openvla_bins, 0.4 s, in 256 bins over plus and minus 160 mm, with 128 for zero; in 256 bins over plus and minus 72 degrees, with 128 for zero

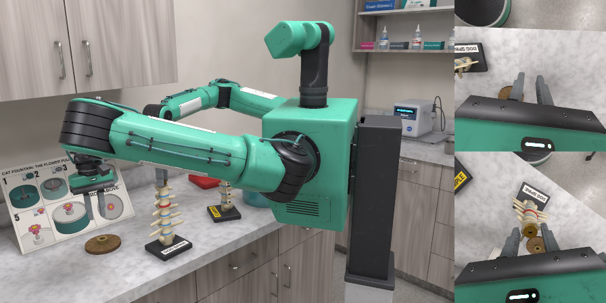R -207 91 1240, 3 96 28, -12 28 -95, 39. L -370 176 1095, 7 97 21, -84 17 -52, 22. Base. Camera 679, -3 -96 -28

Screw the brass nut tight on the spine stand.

128 128 128 126 83 115 91 128 128 128 128 128 128 51 128 128 128
